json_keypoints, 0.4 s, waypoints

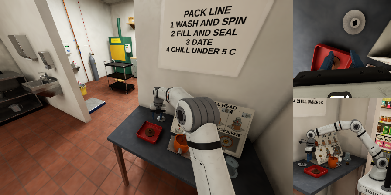R 555 390 85, -1 1 -100, 43 -90 -1, 46. Base. Camera 3 192 609, 76 40 -51, 47 -89 0
{"arm": {"points": [555.6, 388.8, 205.2, 540.5, 419.5, 85.5, 569.0, 359.6, 84.9]}, "base": [0.0, 0.0, 0.000]}

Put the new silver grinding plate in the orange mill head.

{"arm": {"points": [627.9, 378.3, 190.5, 605.9, 403.6, 70.6, 649.2, 353.5, 70.4]}}
